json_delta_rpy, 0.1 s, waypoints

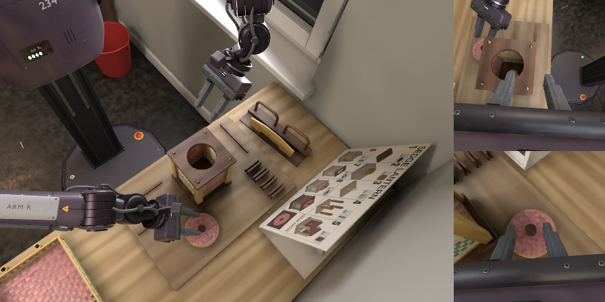R 603 46 85, 42 55 -72, 80 -60 1, 39. L 440 212 293, 1 -61 -79, -100 -2 0, 42. Base. Camera 786 -74 943, -31 34 -89, 64 76 7

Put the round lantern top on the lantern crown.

{"right": {"position": {"x": 6.7, "y": 7.1, "z": -23.0}}, "left": {"position": {"x": 0.2, "y": 0.2, "z": -0.3}}, "base": {"forward": -0.5, "left": -0.5, "turn_left": 0.0}}
